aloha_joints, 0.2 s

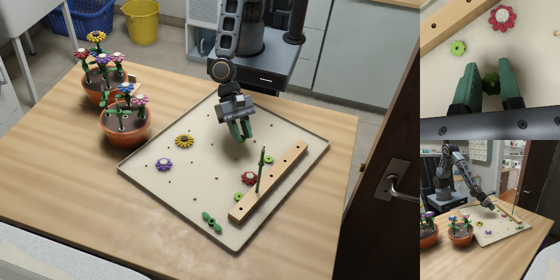R joints -7 29 114 91 26 60, 567 145 74, 50 50 -70, 71 -70 0, 23. Torso joints 509. Base. Camera 1383 331 898, -66 -23 -71, -34 94 2
[-0.121, 0.500, 1.982, 1.587, 0.457, 1.044, 0.24, 0.509, 0.000, 0.000, 0.000]

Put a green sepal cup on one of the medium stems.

[-0.037, 0.436, 1.990, 1.485, 0.445, 1.175, 0.21, 0.509, 0.000, 0.000, 0.000]
